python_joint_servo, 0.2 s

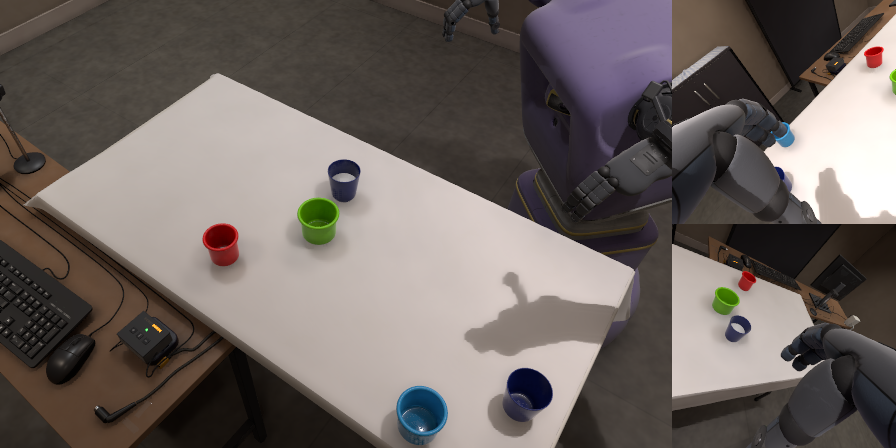R joints 138 10 -73 95 -94 107 -96, 487 9 339, 0 0 -100, 100 0 0, 83, tips 17 -11 104, 26 92 107, 7 92 107. L joints 42 104 17 103 97 -92 43, 450 501 345, 10 -18 -98, -90 -43 -1, 83, tips 17 11 104, 26 -92 107, 7 -92 107. Torso joints 155. Camera 935 1015 967, -10 -64 -76, -99 16 0
right.servo_j([2.413, 0.172, -1.269, 1.660, -1.636, 1.863, -1.678])
right.gripper.move(0.083)
right.move_thumb(0.017, -0.011, 0.104)
right.move_index(0.026, 0.092, 0.107)
right.move_middle(0.007, 0.092, 0.107)
left.servo_j([0.738, 1.809, 0.289, 1.791, 1.697, -1.606, 0.749])
left.gripper.move(0.083)
left.move_thumb(0.017, 0.011, 0.104)
left.move_index(0.026, -0.092, 0.107)
left.move_middle(0.007, -0.092, 0.107)
torso.move(0.155)

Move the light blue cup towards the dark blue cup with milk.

left.servo_j([0.777, 1.714, 0.189, 1.748, 1.509, -1.596, 0.951])
